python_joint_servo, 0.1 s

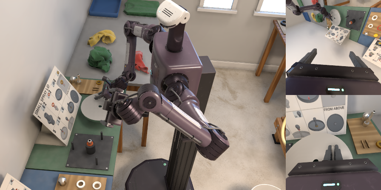R joints 47 64 -122 105 44 -48 -95, 417 -331 94, 74 -18 -64, -24 -97 0, 10. L joints 48 103 -7 111 -78 61 121, 376 304 657, 29 -73 -62, 33 68 -65, 110. Torso joints 933. Base. Camera 412 1090 1476, -15 -71 -69, -99 16 5
right.servo_j([0.819, 1.124, -2.132, 1.831, 0.761, -0.834, -1.655])
right.gripper.move(0.010)
left.servo_j([0.846, 1.792, -0.115, 1.935, -1.355, 1.057, 2.116])
left.gripper.move(0.110)
torso.move(0.933)
base.move(0.000, 0.000, 0.000)

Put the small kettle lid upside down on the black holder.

right.servo_j([0.821, 1.131, -2.130, 1.837, 0.754, -0.827, -1.647])
right.gripper.move(0.000)
left.servo_j([0.977, 1.644, -0.241, 1.941, -1.315, 1.017, 2.132])
